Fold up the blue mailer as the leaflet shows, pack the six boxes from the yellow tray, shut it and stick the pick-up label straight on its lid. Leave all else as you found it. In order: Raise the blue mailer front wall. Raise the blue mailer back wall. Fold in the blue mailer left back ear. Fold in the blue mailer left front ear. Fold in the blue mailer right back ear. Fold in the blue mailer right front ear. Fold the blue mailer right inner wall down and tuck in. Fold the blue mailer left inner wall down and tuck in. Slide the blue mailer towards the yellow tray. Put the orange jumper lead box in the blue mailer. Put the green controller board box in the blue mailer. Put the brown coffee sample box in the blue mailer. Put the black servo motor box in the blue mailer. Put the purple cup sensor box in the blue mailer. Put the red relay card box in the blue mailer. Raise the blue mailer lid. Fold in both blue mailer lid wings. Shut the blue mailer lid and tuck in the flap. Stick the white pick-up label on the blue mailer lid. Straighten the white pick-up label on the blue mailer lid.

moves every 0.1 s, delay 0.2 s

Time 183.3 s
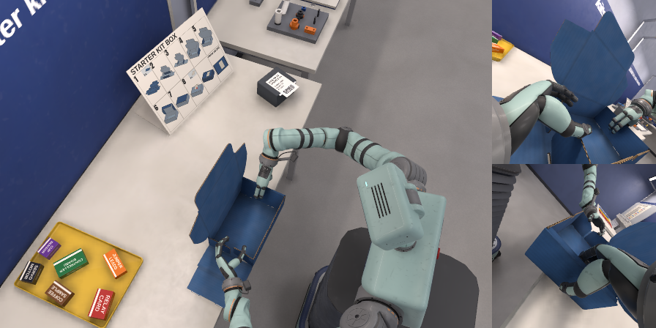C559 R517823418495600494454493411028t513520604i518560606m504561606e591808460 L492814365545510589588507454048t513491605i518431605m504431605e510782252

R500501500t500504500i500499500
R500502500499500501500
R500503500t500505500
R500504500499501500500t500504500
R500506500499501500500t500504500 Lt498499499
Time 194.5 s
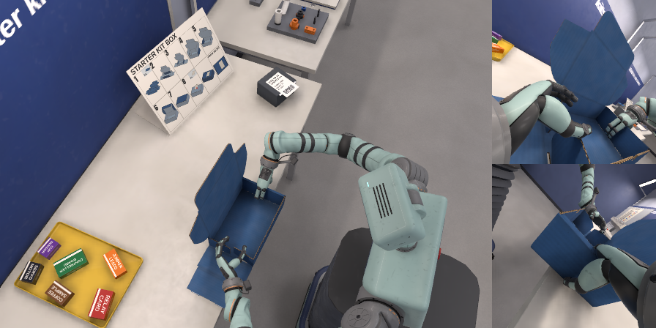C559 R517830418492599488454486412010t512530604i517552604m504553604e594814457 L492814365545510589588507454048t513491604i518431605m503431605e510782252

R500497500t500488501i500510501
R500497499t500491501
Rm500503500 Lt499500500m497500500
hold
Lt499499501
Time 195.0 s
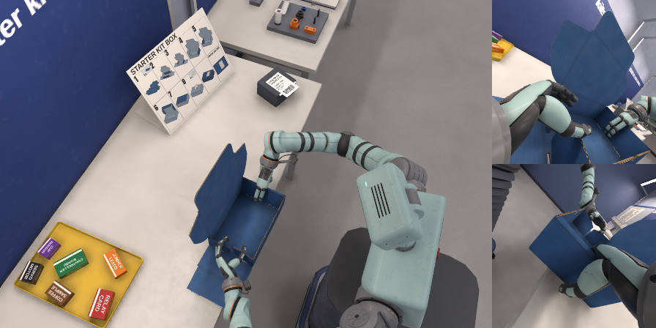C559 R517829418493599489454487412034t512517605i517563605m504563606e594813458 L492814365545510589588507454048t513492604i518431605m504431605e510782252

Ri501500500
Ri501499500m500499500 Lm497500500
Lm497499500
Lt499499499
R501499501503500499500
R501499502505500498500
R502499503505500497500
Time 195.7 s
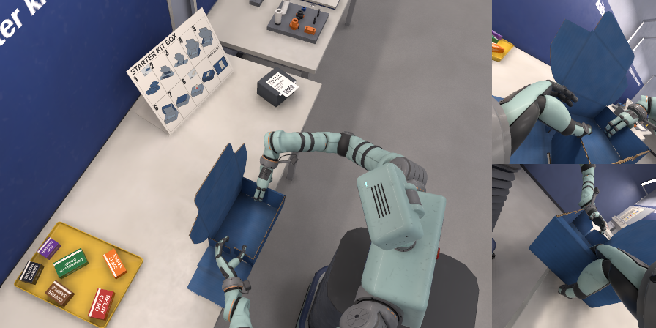C559 R517828418493599489454487412037t512515605i518564605m504564605e594813458 L492814365545510589588507454048t513491605i518431605m504430605e510782252

R502500503505500497500
R501502501
R501503500
R501504500i499498499m499498499 Lt498501500
R501505500
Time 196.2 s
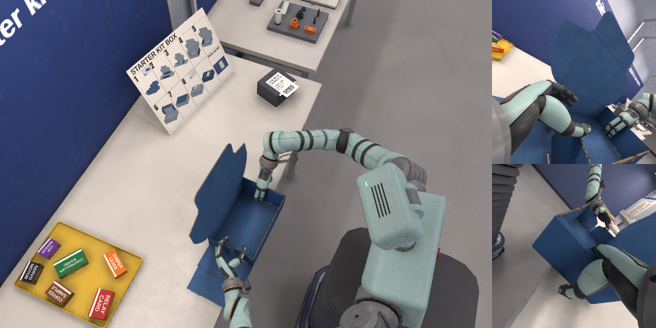C559 R518829419497600497454496411037t512515605i518564605m504564606e592810459 L492814365545510589588506454047t513490604i518431605m504430605e510782252

R500506500
R500507501i500499500
hold
hold
R501504502500500500500i500500501m501500501 Lm497501500
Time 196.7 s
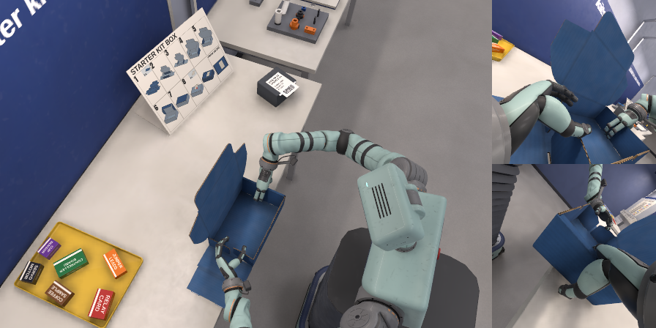C559 R518830419497600497454496411035t512515605i517563605m503563605e592810459 L492814364545510589588506454048t513491605i518431605m504430605e510782252

hold
Lt498501500
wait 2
R501501502498500501500
R501498502497500501500
R501496502496500501500m500500499
R501496502496500502500e503506497 Lt498501499m496500500
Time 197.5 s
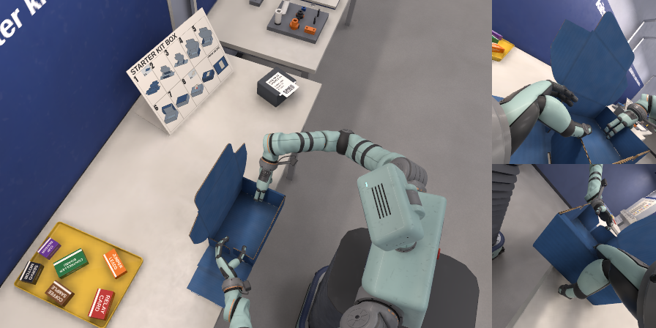C559 R518830419497600497454496412036t512515605i517564606m504564606e592810459 L492814364545510589588506454048t513491605i518431605m504431605e510782252

R502499502i501499499
R501502501
R500504500m500499500
R500506500
R500507501i500499500
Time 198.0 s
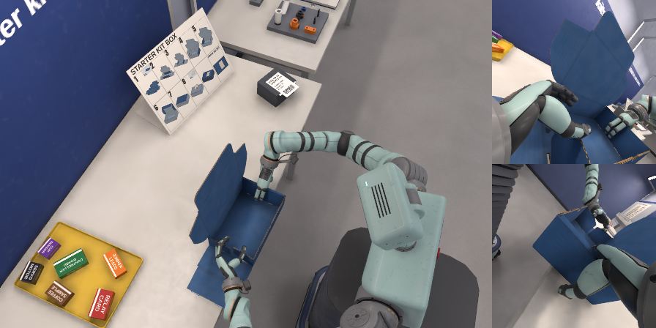C559 R518829419495600493454492412036t512515605i518564605m504564605e593812458 L492814365545510589588506454048t513491604i518431605m503431605e510782252

R501508501 Lt498501500
Ri499499500
Lt498501501
hold
hold
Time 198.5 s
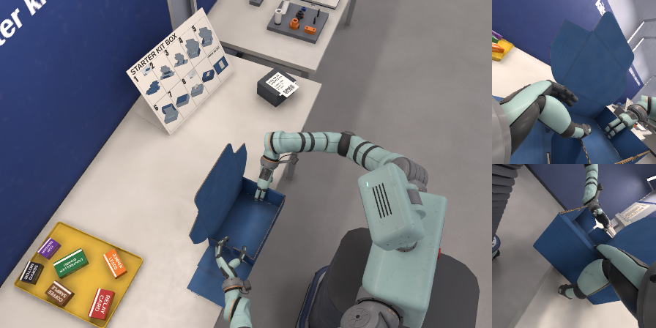C559 R518830419495600492454491412036t512515605i518563605m504564605e594812458 L492814365545510589588507454049t513491604i518431605m503430605e510782252

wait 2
R500507501t501504499i500500501m500498500
R500508501t501510499i500501500m500492500 Lt498499499
Rt500513500m500488500
R500508501t500506500i500498500m499500500 Lm497501500
Rt500504498i500493499m500499498
R500508501t502513494i500485497m500495497 Lt498501500
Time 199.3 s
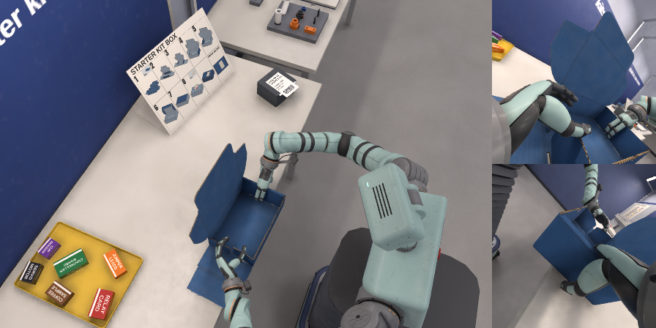C559 R518830419494600492454490412025t513524605i517564605m504561606e594812458 L492814364545510589588507454048t513490604i518431605m503430605e510782252

Rt503524489i500479494m501489496
Rt503523489i499479493
Rt502518491i499478492m500488496
R500508501i499479493m500489497
Rt502518491i500481493m500490497
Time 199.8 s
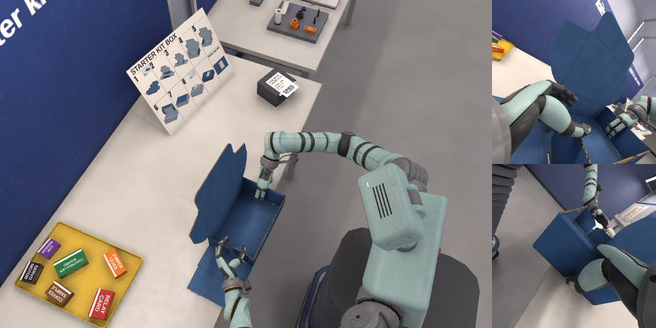C559 R518830419494599492454490412007t514536600i517556604m504557604e594813458 L492814365545510589588507454048t513491604i518431605m503430605e510782252

Rt503519490i500482493m500492498
Rt503520489i499481492m500491497
Rm500490497
hold
hold
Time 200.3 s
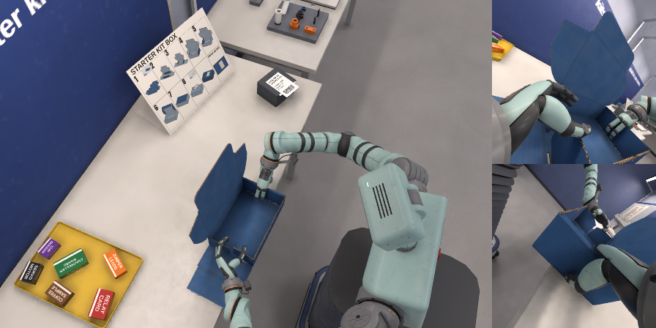C559 R518830419494599492454490412003t514536601i518552604m503553604e594813458 L492814365545510589588507454048t513491604i518431605m503430605e510782252

hold
R500507501t501511495i501490497m500495498
R500506501503500499500t501500500i501500500m500499500
R499504500504500498500t500499500i500501500m500501500
R499501499505501498500t500498500i499501500m500501500 Lm497501500
R499499499505501498500t500498500i499501500m500502500
R499497499505500497500t500498500i499502500m500502500
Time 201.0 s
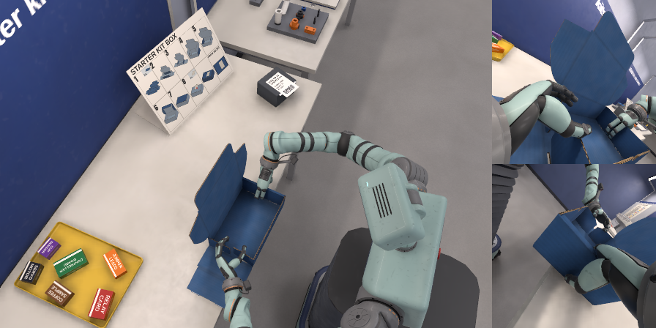C559 R518829419495600494454492411006t514535601i517554605m503554605e593812458 L492814365545510589588507454048t513491604i518431605m503430605e510782252

R499497499505500498500t499489502i500506500m500506500
R500497499503500499500t499488503i501508500m501506500
Rt499489503i501508500m501506500
Rt500493502i502506500
Rt500496501i501501501
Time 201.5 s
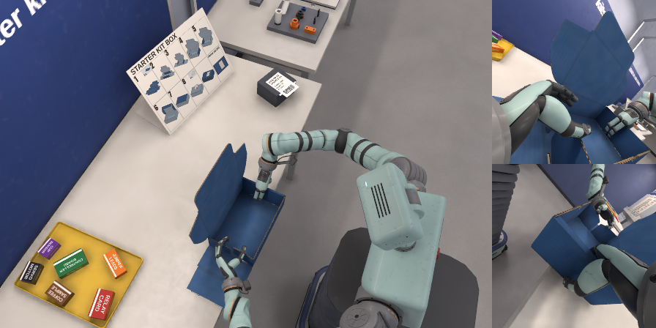C559 R517828419499600501453501412021t513526603i516560605m503560605e590808459 L492814365545510589588506454048t513491604i518431605m504431605e510782252

Ri501498500
Ri500495500m500499500
R501501501t500499500m500498500 Lm497500499
R501501502501500499500i500496500
R501502503i500496500m500498500 Lm497499499
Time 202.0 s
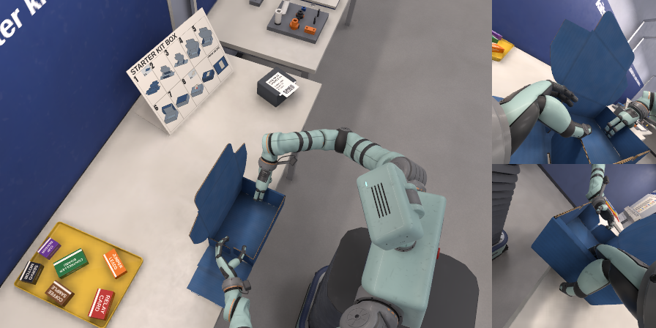C559 R517828419499600501453501411032t513519605i518563605m504564605e590808459 L492814365545510589588506454048t513491604i518431605m504431605e510782252

R501503502501500500500 Lm497499500
R501504502501500500500i500497500
R501505501i500497500m500499500
R501506501m500499500
R501507502 Lm497499501
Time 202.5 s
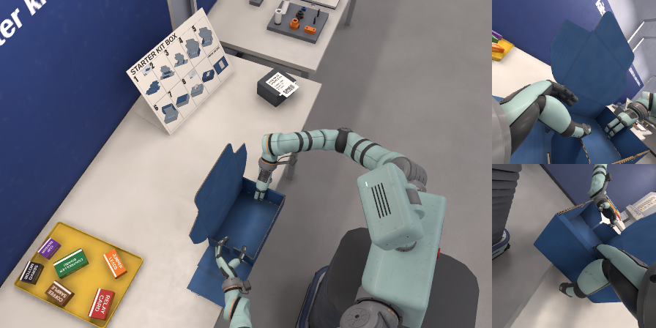C559 R518829419500600503453503412029t513519605i518560605m504561605e591808459 L492814365545510589588506454048t513491604i518431605m504430605e510782252

R501507503
R501508503i500499500
hold
Lm497501500
Ri500500501 Lt498501500
hold
R501507503i500501500
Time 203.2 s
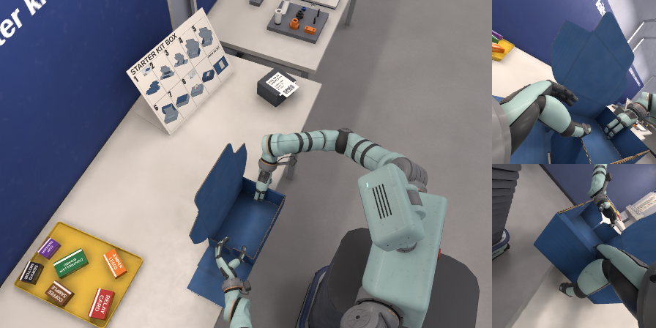C559 R518830419500600502453502412028t513519605i518558605m504561605e591809459 L492814364545510589589506454048t513491605i518431605m504430606e510782252

R501505503500500500500 Lm496501500
R501502503499500501500i500502500
R501499503497500502500 Lt498501500m496501499
R502497503495500502500
R502496502495500503500
R502497502496500503500m500499500
R501499500
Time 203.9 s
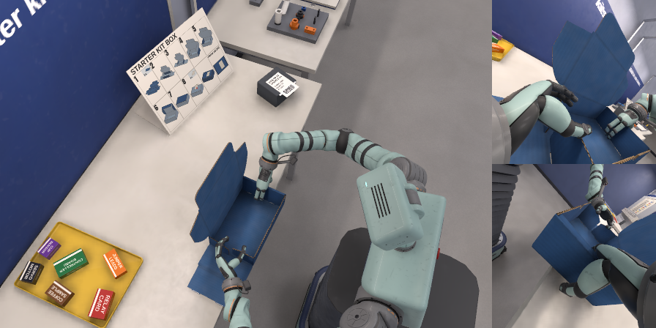C559 R518829420498600498453497412030t513519605i518561605m504561605e592810459 L492814365545510588588506454048t513491605i518431605m503431605e510782252

Rm499498500
R501500500499500500500i500498500
R501500500
Ri500499500 Lm497500501
hold
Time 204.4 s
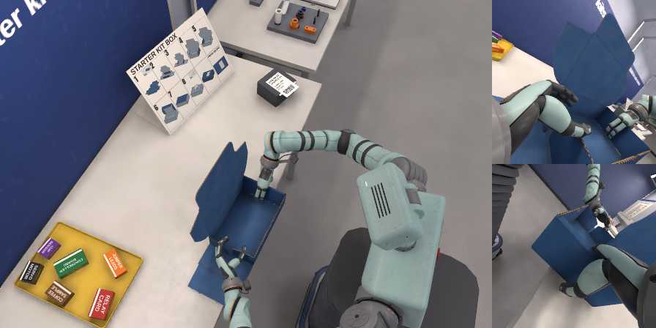C559 R518829420496600495454493412029t513519604i518561605m503561605e594811459 L492814365545510588588507454048t513491605i518431605m503431605e510782252

Rt500503500i500499500m501499500
R502499499t500505500
R504499497501500500500
R506498496t500501500i500498500
R507497495501500499500t500503499i500496499m500498499
R508497494502500499500t501507498i500493499m500496499 Lm497501499
R508498494t501510497i500492498m500496499e501502500
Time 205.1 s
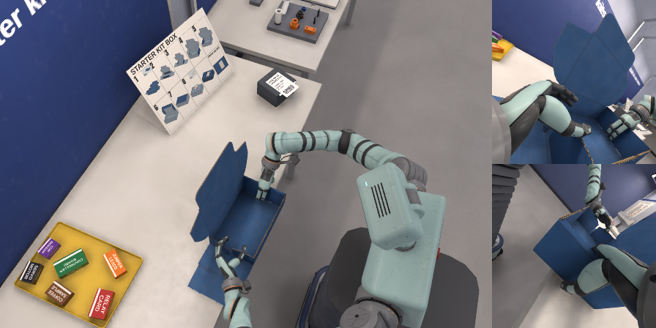C559 R520829418496600496453494412024t513523604i518560606m504560606e594811460 L492814365545510588588506454048t513491605i518431605m503430606e510782252

R508498495501500499500
R508498495t500507498i500494498m500496499
R507498495i500495499
R505499497
R502499499i500496499
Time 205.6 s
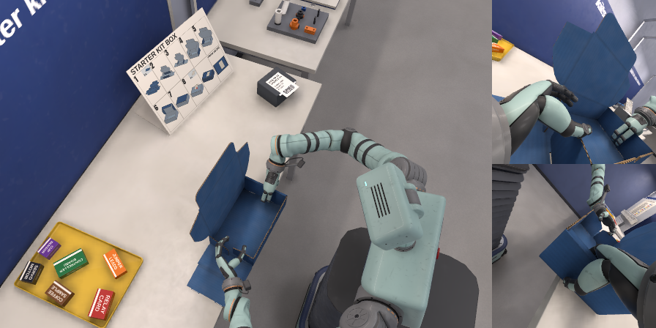C559 R524828415497600498453497412012t513530602i518553604m504555604e596811461 L492814365545510588588506454048t513491605i518431605m504431605e510782252

Rt501504499i500496499m500498500
Ri500496499 Lt498500499
Rt501504499
hold
Rt500502500i500497500 Lm496499501
R500498499t500501500i500498500
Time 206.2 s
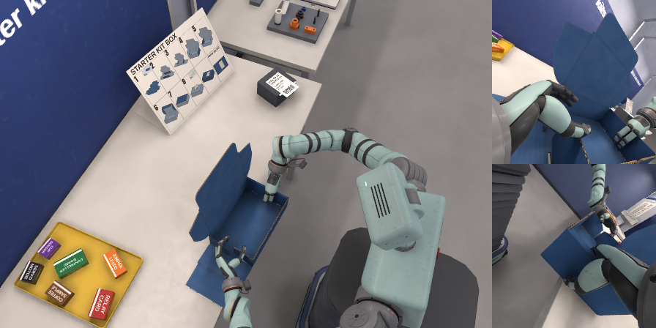C559 R525828415497600498453497412007t513532602i518551604m504552604e596811461 L492814365545510589589506454047t513491604i518431605m504431605e510782252

Rt500500501m500500501
Rt500500501i500499500 Lt498501500
Rt500499501i499500500
Ri500499500
Ri500499500 Lm497500499
hold
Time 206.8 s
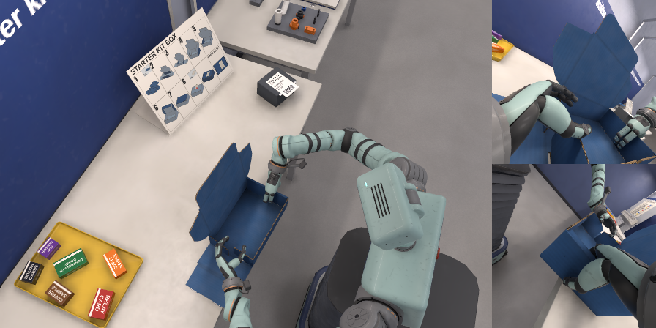C559 R525828414497600498453497412009t513530604i517552605m504552605e596811461 L492814365545510589589506454048t513491604i518431605m503430606e510782252

Rt500499500 L501500500499500499500t499495501i500505500m499506500
L500493500499501501500t500494500m500505500
Ri500499500 L500486501500503504500i500505500m500505500
L503479505500505507500t500496500i500505500m500505500
L506480509499507511500t500496500i500505500m500505500
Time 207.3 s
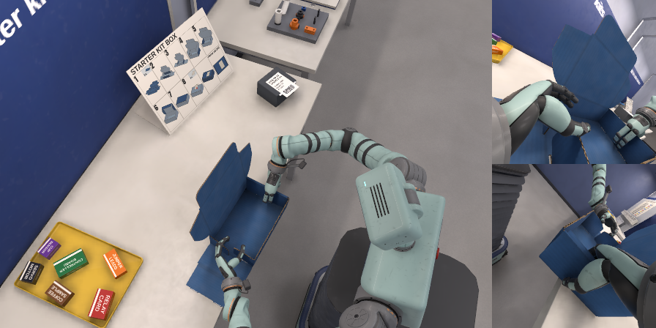C559 R524828415497600498453497412011t513528604i518552605m504552605e596811461 L492812365546512588588508453040t512487604i518435605m503435605e510781252

L508487513499508513500i500505500m500505500
L508492515499509514500t500496500i500506500m500505500
L507494515499509515500t500496500i500506500m500505500
L507494515499508515500t500496500i500506500m500505500
Rt500501500 L507494515499508515500t500496500i500506500m500505500
